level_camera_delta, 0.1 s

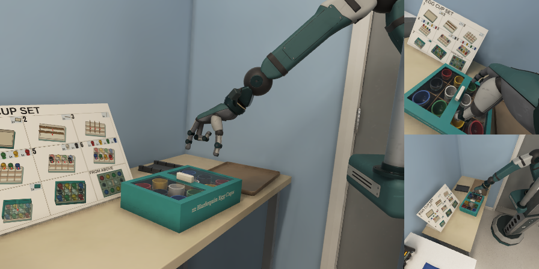R 11 182 867, -19 95 -23, -79 -1 61, 56, tips 15 -2 124, 15 95 125, 6 43 74. Base. Camera 354, 1 16 99, 100 -6 0

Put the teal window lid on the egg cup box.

R513488496500500500501t500500500i500501500m500500500 B500500500
